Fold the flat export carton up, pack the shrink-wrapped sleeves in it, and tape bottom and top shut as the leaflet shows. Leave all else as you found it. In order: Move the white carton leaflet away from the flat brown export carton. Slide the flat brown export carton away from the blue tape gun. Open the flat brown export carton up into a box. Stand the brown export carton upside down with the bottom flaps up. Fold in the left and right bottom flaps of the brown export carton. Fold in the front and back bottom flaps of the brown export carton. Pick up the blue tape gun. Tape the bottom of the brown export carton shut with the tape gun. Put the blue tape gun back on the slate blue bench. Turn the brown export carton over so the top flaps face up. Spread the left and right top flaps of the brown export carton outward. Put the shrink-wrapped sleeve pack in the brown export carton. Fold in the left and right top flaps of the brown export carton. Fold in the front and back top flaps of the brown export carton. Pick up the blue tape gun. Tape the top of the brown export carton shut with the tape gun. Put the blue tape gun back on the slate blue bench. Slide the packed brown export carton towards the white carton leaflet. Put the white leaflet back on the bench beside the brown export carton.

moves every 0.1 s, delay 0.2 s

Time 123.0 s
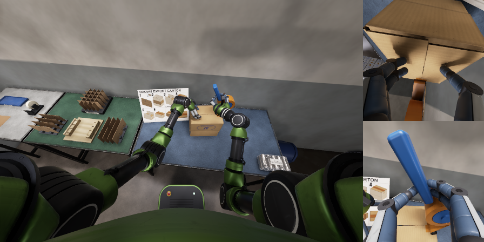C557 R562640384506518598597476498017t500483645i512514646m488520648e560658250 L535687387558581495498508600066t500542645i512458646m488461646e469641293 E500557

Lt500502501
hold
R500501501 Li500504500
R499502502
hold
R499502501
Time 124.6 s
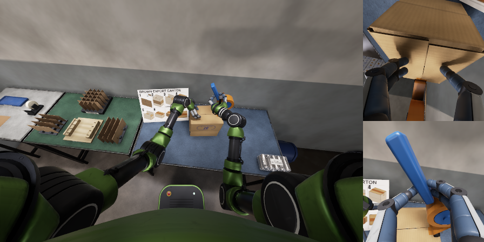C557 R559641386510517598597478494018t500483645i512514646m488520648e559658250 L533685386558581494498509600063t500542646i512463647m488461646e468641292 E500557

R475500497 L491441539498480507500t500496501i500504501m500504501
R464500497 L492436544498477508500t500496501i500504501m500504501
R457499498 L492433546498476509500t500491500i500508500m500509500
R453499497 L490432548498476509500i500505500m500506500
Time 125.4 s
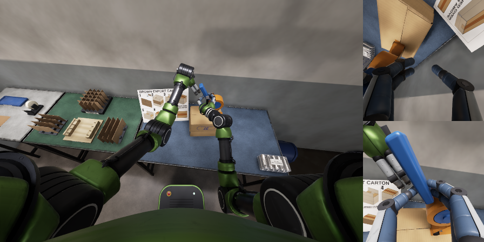C557 R540641385510517598597477494017t500483645i512514646m488520648e558658248 L527648411545589511458510590033t500525645i512475647m488475647e477620312 E500557

R452500498 L492452529499484506500t500492500i500508500m500508500
R451500498 L494468518500489504500t500493497i500506498m500506498
R451500499 L496482509t500497500i500503500m500503500
R452499499 L497493502t500495499i500503499m500503499
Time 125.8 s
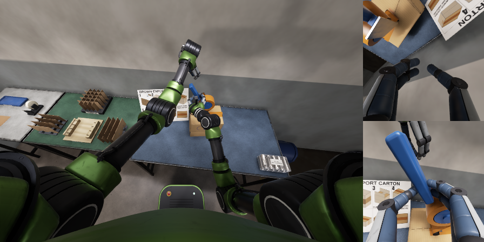C557 R526641384510517598597478494017t500483645i512514646m488520648e556657250 L524629424535592518438508578013t500515646i512485647m488485647e483597323 E500557

R454500498500500500500 Lt500489495i500508497m500508497
R456502498501500495500 Lt500499500i500501500m500501500
R456505497501500489500 L500501498t500496498i500504499m500504499
R453511498501500481500t500521491i500489496m500471486 L503506495499501501500t500505503i500497502m500497502
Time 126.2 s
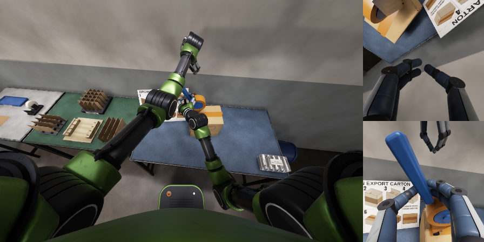C557 R511641385510517598597477494017t500483645i512514646m488520648e553657254 L523625427532593520434506575001t500508643i512490645m488490645e484591325 E500557

R450517498500500475500 L508514490t500498500i500502500m500502500
R449524499500500471500 L513525484498503501500t500505503i500498502m500497502
R450529498500500468500 L518535478497504501500i500498501m500498501
R453531498501500467500i500486494m500477489 L522544471497505501500
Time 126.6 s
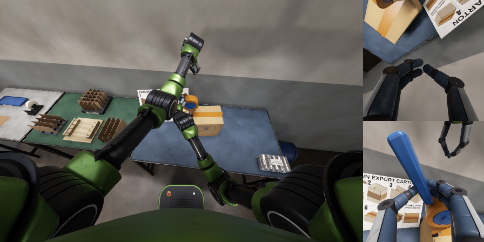C557 R496644384514514598592460493017t500483645i512514646m488520647e548656258 L524626426531593519434506575000t500508644i512491645m488491645e484592324 E500557

R456533497501500467500i500479491m500483492 L525551464496506502500
R461535496501499467500 L526556459496506502500t500501500
R464537497501499466500 L527557456496507502500
R470540498501499466500 L524557454496507502500
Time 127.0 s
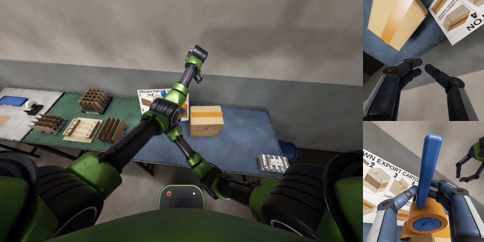C557 R481655384518508598572431492017t500482645i512519647m488513645e540653263 L531640418531594514438508578005t500511646i512489646m488489646e487601319 E500557

R475542499501500466500 L522555453496507503500
R480541498500500468500 L519553452496506503500
R483536498500500471500 L518550452496506503500
R487529497500500477500m500484493 L515544456496506502500
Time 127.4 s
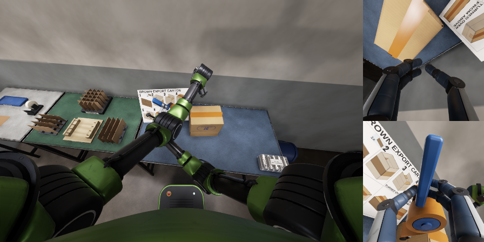C557 R471667384519500598542410492017t500481645i512518647m488512645e530650268 L539658404529595508444510582006t500512646i512489646m488489646e489613311 E500557

R491522497500500482500 L512536463497505502500
R495514498500500489500 L508523475
L504511486
hold
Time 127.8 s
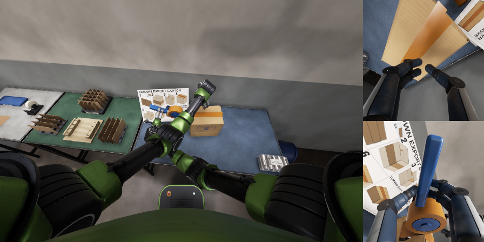C557 R466678384519494598516402491017t500481645i512519647m488512645e523645272 L544673390527596502449512585006t500512646i512489646m488489646e490623302 E500557

hold
R500498499500500498500 L500500498
Rt500523490m500485494
hold
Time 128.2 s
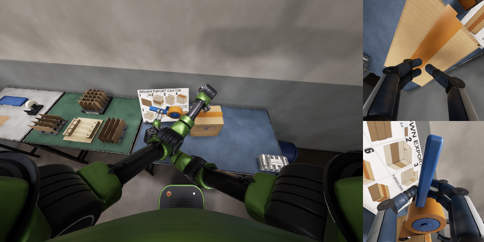C557 R465680384518493598512401491017t500481645i512519647m488512645e521644273 L545676387526597501450513586006t500512646i512489646m488489646e490625300 E500557

R500498498500500498500
hold
R500499499500500498500 L501499498
R500499499
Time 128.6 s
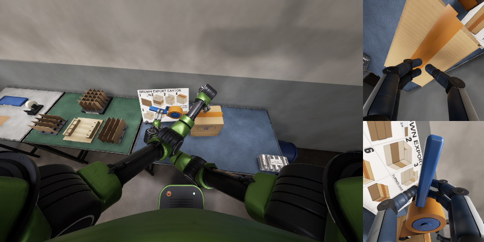C557 R465680384518493598511401491017t500482645i512519647m488513645e521644273 L545677387526597501450513586006t500512646i512489646m488489646e490625300 E500557

hold
hold
R500498497499499495500i500479491m500486495 L500506498
R500497496498498492500 L500513497
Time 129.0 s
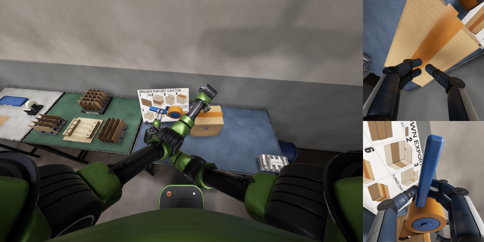C557 R465680384518493598511401491017t500482645i512519647m488513645e521644273 L546677387526597501450513586006t500512646i512489646m488489646e490625300 E500557

R499496494496496488500 L500523496
R498496493495495485500 L500528495
R498497493496495482500 L500528495
R499497495497497481500 L500525495
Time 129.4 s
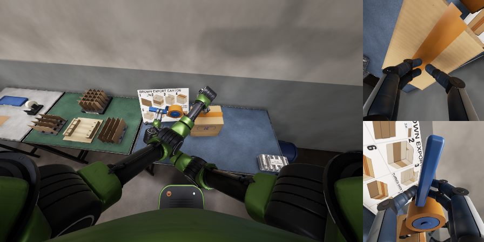C557 R465680383515495599503400494017t500482645i512519647m488513646e521644273 L546681386526597501450513586006t500512646i512489646m488489646e490625300 E500557

R502497497499498483500 L500516496
R506497499500499486500
R510499499500500490500 L499508497499500500500t500502501
R512500500500500493500
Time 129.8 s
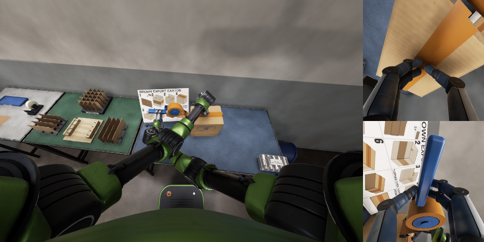C557 R465679382510496599485401497017t500482645i512519647m488513646e522645273 L546687386526596502450512586005t500511645i512489646m488489646e490625300 E500557

R510499501
Lt500503502i500501501
L500508497t500504502
R502500499
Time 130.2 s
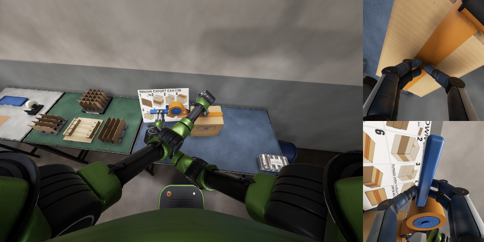C557 R468679382510495599478402498017t500482645i512519647m488513646e523646273 L546687387526596501450513586004t500510645i512488646m488489646e490625301 E500557

hold
Lt500505502i500502501
R501498499501502500500i500478490m500487495
R498496497503504501500 Lt500505502
R497497497504504501500 Lt500505502
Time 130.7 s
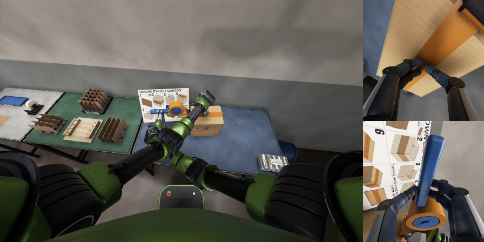C557 R468679382510495599478402497017t500482645i512519647m488513646e523646273 L546687387526596501450513586005t500511645i512489647m488489646e490625301 E500557

R497502497503503500500
R500505498 Lt500505502
R504507499501501498500 Li500500501
R505508499
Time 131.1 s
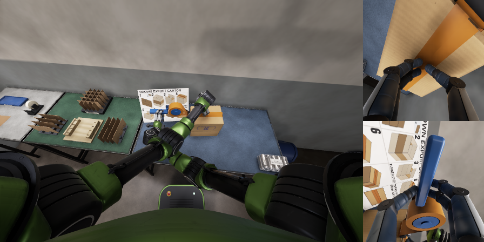C557 R467679381514492599480402495017t500482645i512519647m488513646e521644273 L546687387526596501450513586005t500512645i512490647m488489646e490625301 E500557

R505511499500500498500 Li500499500
R503514499
R503518500
R504521500 Lt500506503i500499501
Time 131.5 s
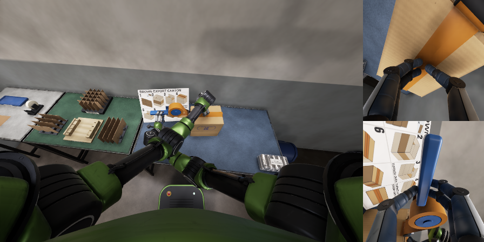C557 R467682381514491599478402495017t500482645i512518647m488513646e521644274 L546687387526596501450513586005t500511645i512490646m488489646e491625301 E500557

R505523500
R505523500
R506521500m500484493
R506515500 Lt500507503
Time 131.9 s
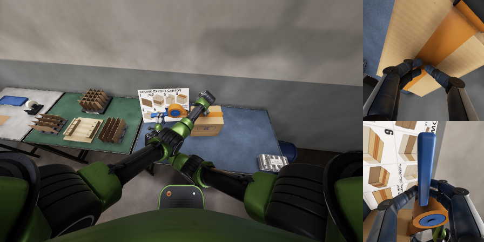C557 R467688381514491599478403495016t500483645i512517646m488515647e519642275 L546687387527596501450513586005t500511645i512489647m488489646e491625301 E500557

R506509499
R505504500
Ri500482492m500482493 Lt500508503
hold
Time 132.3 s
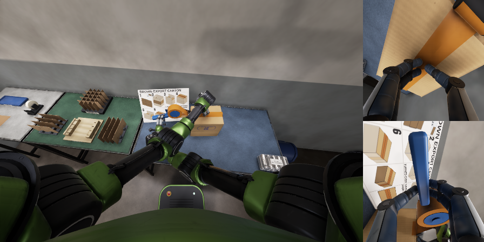C557 R468693381514491599477403495016t500483645i512516646m488516647e516640278 L546687387526596501450512586005t500511645i512489647m488489646e491625301 E500557

hold
R501494500501500502500 L499501497i500498501
R500487501502501503500 L500495497499499500500
R499476502503501505500 L504492497499495500500i500498500
R497467502504502506500 L509492498500490500500t500507502i500500499
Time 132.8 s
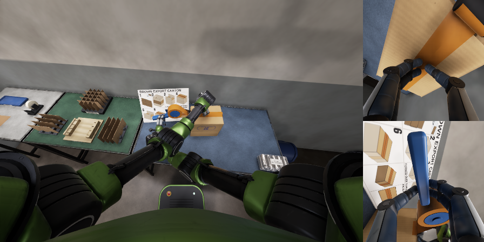C557 R468693381514491599478403495016t500483645i512516646m488516647e516640277 L546687386526596501450513586006t500512646i512489647m488489646e490625300 E500557

R498460501 L514494498500487500500i500501499
R499457500503501503500 L515499497500486501500t500496498
R499457499502501505500 L512507497500489500500t500494498
R499462499502500509500 L507513497t500494498
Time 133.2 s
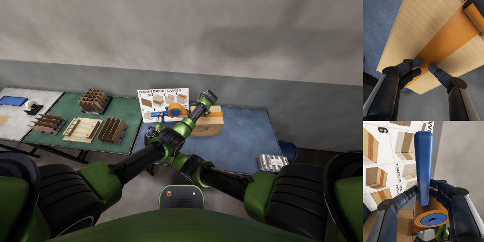C557 R467685381516490598482402492016t500483645i512517646m488515647e518642274 L548685385526596503443513581013t500519648i512488647m488489646e492624300 E500557

R502474499501500512500 L503512498
R505488499501500512500 L500509498
R505496500500500509500
hold
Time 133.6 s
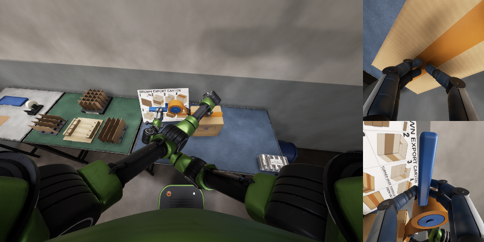C557 R467672382518490598494401491016t500483645i512517646m488514647e523646272 L551687386526596506435513575005t500511645i512489646m488489646e495619302 E500557

hold
Lt500502501
hold
R501499499 Lt500503502i500502501
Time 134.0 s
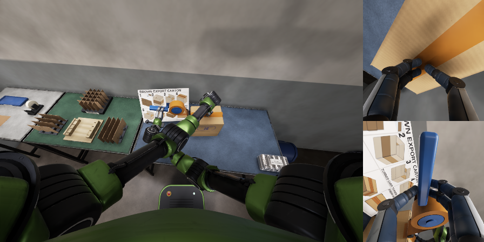C557 R469672382518492598501400491016t500483645i512517646m488514647e524646272 L551687386526596506435513575005t500511645i512488646m488489646e496619303 E500557

R499499499
R494499498501499501500
R493498497501498505500
R498497497501499510500 Lt500503502
R508497498500499512500 L500508497
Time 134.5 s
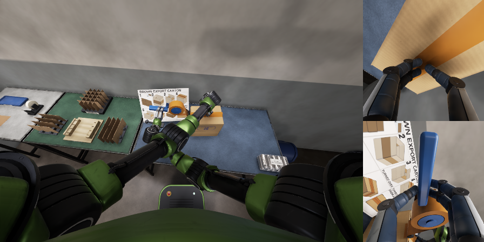C557 R467672382518491598502400491016t500483645i512517646m488514647e524646272 L551687387526596506435513575005t500511645i512489647m488489646e496619303 E500557

R516498499500500510500
R518500500500500504500 Lt500504502i500501500
R513500500500500495500
R507499500501500488500
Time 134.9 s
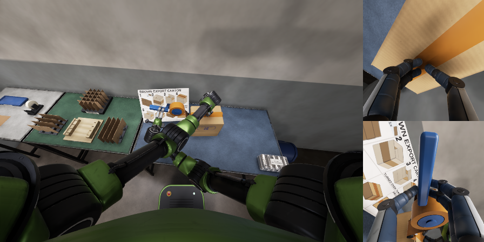C557 R470672381518494598514401491016t500483645i512518646m488514647e527648270 L551687387526596506435513575005t500511645i512489647m488489646e496619303 E500557

R503499499501500484500
R502500499501500482500i500479491m500485494
R502500499501500482500
R502502499500500485500 Lt500505501
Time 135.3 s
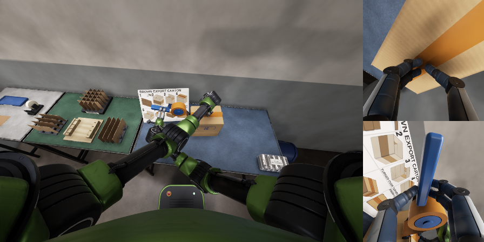C557 R472672381517491598504401490017t500482645i512519647m488514646e528649269 L551687387526596506435513575005t500511645i512489647m488489646e496619303 E500557

R503505500i500476489m500487494
R503510500
R503515500500501496500 Lt500505502
R503519499
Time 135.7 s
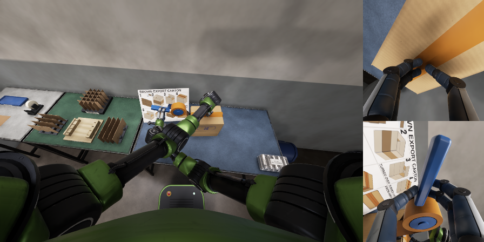C557 R471673381515489598492401490018t500482645i512521647m488513646e527648270 L552687386526596506435513575006t500512645i512490647m488489646e496619303 E500557

R503520499
R504520499
R504518500 Lt500505503i500499500
R504513500
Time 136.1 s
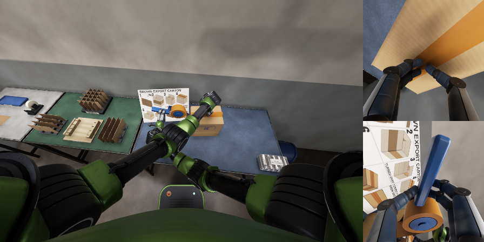C557 R471678381516489598491401490018t500482645i512521647m488513646e526647271 L552687386526596506435513575006t500512645i512490646m488489646e496619303 E500557

R504508500 Lt500505503
hold
Ri500474488m500488495
R504500500
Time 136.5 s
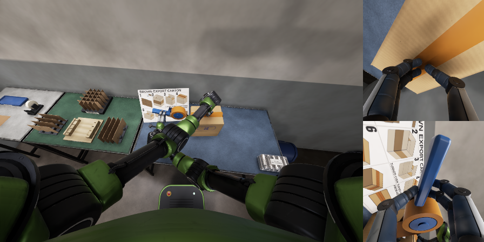C557 R471683381516489598491401490018t500482645i512521647m488513646e525646272 L552687386526596506435513575005t500511645i512489647m488489646e496619303 E500557

Lt500507503
Li500501500
R503503500
R503505500500500498500
R500503500499499501500 Lt500508503
R495498500499497504500
R487491500499497508500
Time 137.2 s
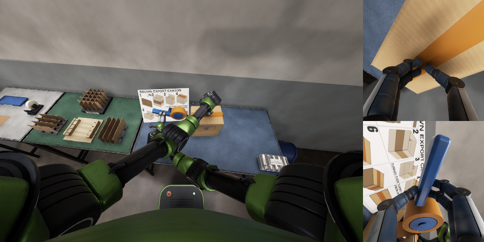C557 R471683382516489598492401490018t500482645i512521647m488513646e524646272 L552687387526596506435512575005t500511645i512489647m488489646e496619303 E500557

R480485500499496511500 Lt500508503
R475481500499497512500 Lt500508503
R476481499499498512500
R482486499 Lt500508503
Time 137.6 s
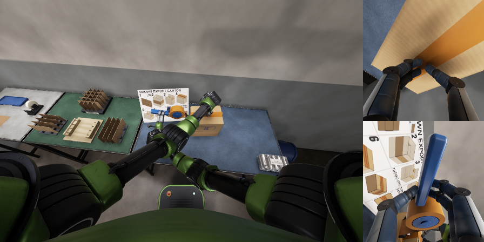C557 R468682382514491599501400491017t500482645i512520646m488513646e524646272 L551687387525596506435512575005t500512645i512489647m488489646e496619303 E500557

hold
hold
hold
R501498500 Lt500509503
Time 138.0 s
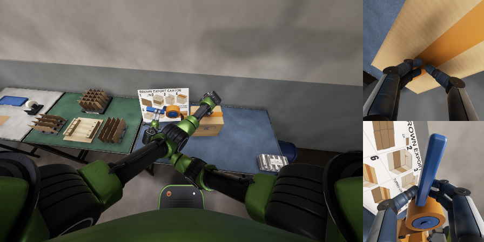C557 R461678382513494599512401492017t500482645i512520646m488513646e522645272 L551687387526596506435512575005t500512645i512489647m488489646e496619303 E500557

hold
L500503497
L501495497
L501485498
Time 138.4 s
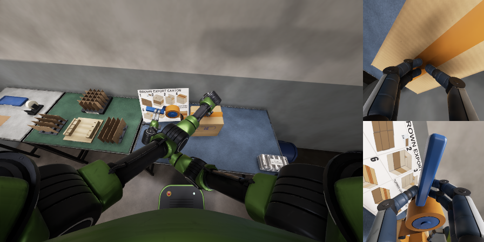C557 R461677382513494599512401492017t500482645i512520646m488513646e522645273 L551687387526596506435512575006t500512645i512489647m488489646e496619303 E500557

L500474498
L501464500501500499500t500499500
L504457502502500498500t500494498
L507450506504500497500t500493497
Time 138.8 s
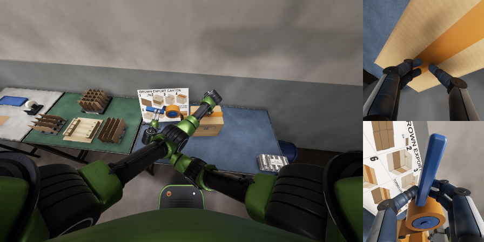C557 R461677381513494599512401493017t500482645i512520646m488513646e521645271 L551684385526597505435513575013t500519648i512489647m488489646e495620301 E500557

L510440511506500495500t500495498
R499494499500500501500 L512432513508500494500
R498484500500501503500 L513425514509500493500
R497470499499501507500 L513422514509500493500
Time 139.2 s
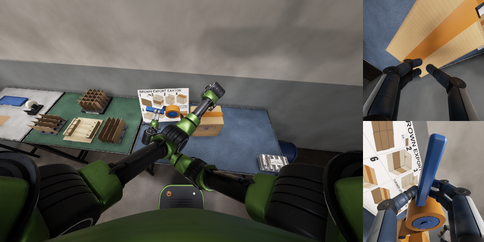C557 R461677381513494599512401492017t500482645i512520646m488513646e522645272 L553669388528595509436512575007t500513646i512489647m488489646e496620301 E500557

R497457498499502510500 L512422514509500493500
R500448497499502513500 L511422515509500494500
R505443498499502515500 L510423515508500494500
R514442500499501518500 L511422516508500493500
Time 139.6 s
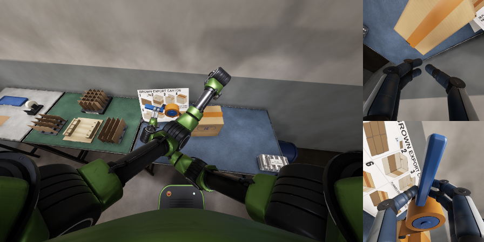C557 R460670381515496599519402493017t500482645i512520646m488513646e522646271 L558644393536592518436509577006t500512645i512489647m488489646e497615303 E500557

R522444501499501520500 L512422516509500493500
R528446501500500521500 L513422516509500493500
R532449499500500522500 L513422515509500493500
R534449499500500522500 L512422515509500493500
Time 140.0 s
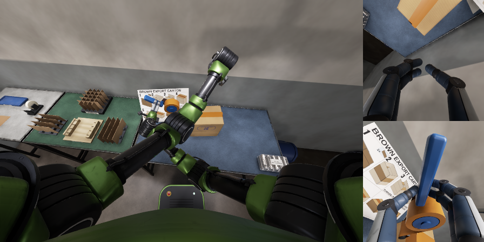C557 R463652381517501599539408495017t500482645i512520646m488513646e526648270 L561620399542587526437507577006t500512645i512489647m488489646e501606308 E500557

R534451499500500522500 L510423514509500493500
R533452499501500521500 L509424513509500493500
R530456499501500520500 L509423513509500493500
R524465499501500515500 L510424512509500493500
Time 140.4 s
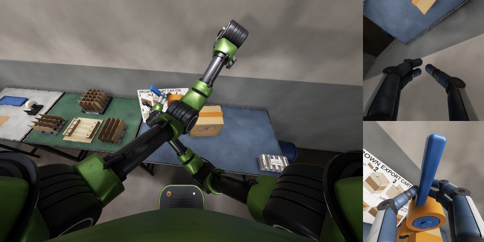C557 R474637381515507599561421496017t500482645i512520646m488514646e532650268 L566595404548580535437504578006t500512645i512489647m488489646e504593312 E500557

R514479499500500509500 L512425512509500493500
L512431511508500494500
R501496498 L510439509507500494500
L505455506506500496500
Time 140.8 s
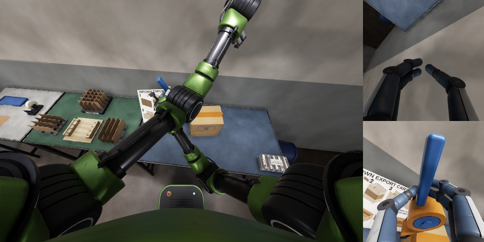C557 R482625382514510599575434496017t500482645i512519646m488514646e536651268 L569570409554573542438501578006t500512645i512489647m488489646e506578315 E500557

L502473502
hold
hold
Rm500488496
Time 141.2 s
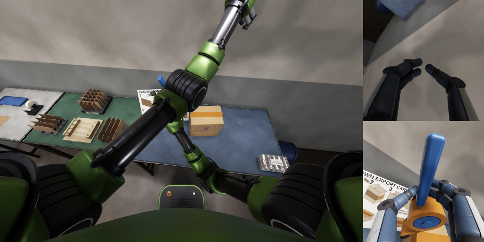C557 R483625382513510599576435496017t500482645i512519646m488514646e536651269 L572554413558567547438499578006t500512645i512489647m488489646e507565316 E500557

hold
hold
hold
R499498498 L498499498
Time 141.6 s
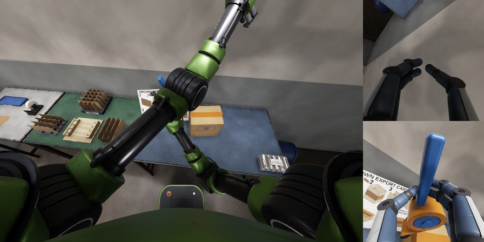C557 R482625381514510599576435496017t500482645i512519646m488514647e536651268 L572553413558567547438499578006t500512645i512489647m488489646e507564316 E500557

R499497497 L498499497
hold
L498499497
hold
hold
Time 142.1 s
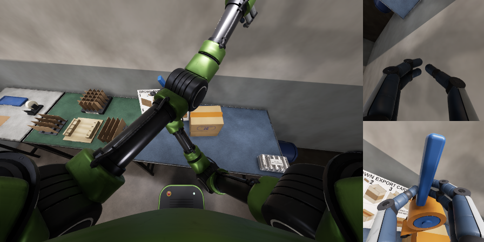C557 R482624381514510599576435496017t500482645i512519646m488514647e536651268 L572553413558567547438499578006t500512645i512489647m488489646e507565316 E500557

L499499491
L499498484
L499499473
L500499465
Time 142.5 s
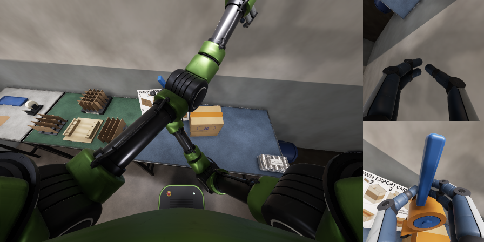C557 R482624381514510599576435496017t500482645i512519646m488514647e536651268 L572553412558567547438499578006t500512645i512489647m488489646e507565316 E500557

L500499459
L500499458
L500499462
L499500470
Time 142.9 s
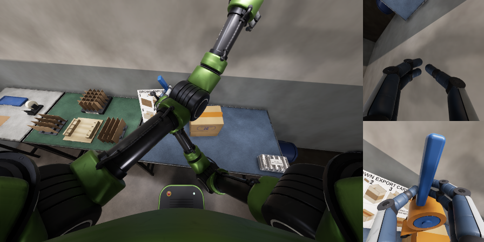C557 R482624381514510599576435496017t500482645i512519646m488514647e536651268 L572553400558566547438499578006t500512645i512489647m488489646e510576312 E500557

L499500481
hold
hold
L499499497
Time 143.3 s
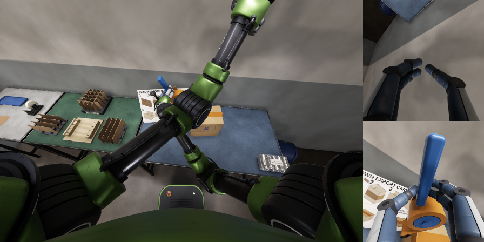C557 R482624381514510599576435496017t500482645i512519646m488514647e536651269 L572553393558567547438499578006t500512645i512489647m488489646e512580310 E500557

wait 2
B501498500
B503493499
B506485498
B509476496
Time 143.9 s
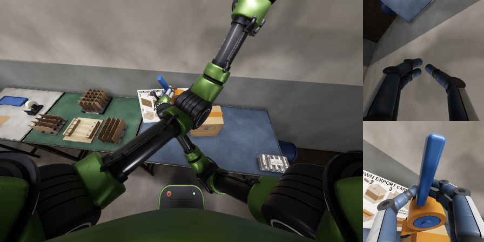C557 R483624381514510599576435496017t500482645i512519646m488514647e536651269 L572553392558567547438499578006t500512645i512489647m488489646e512580310 E500557

B512468495
B515461494
B518455494
L502499498500500500500 B520449493
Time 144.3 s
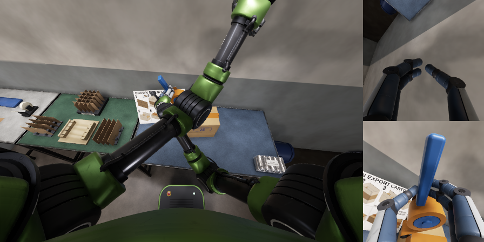C557 R483624382514510599576435496017t500482645i512519646m488514647e538651269 L573553393558566547438499578006t500512645i512489647m488489646e514580310 E500557

B521445492
L500499498 B523441491
B524438491
B525436491
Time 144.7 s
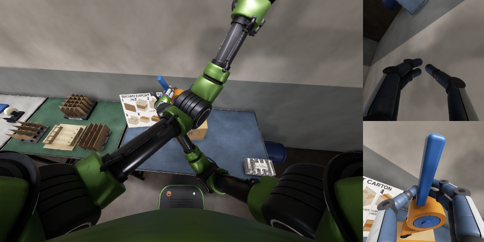C557 R483624381514510599576435496017t500482645i512519646m488514647e536651269 L572553392558567547438499578006t500512645i512489647m488489646e512580310 E500557

B525435490
B525435490
B524436491
B523439491
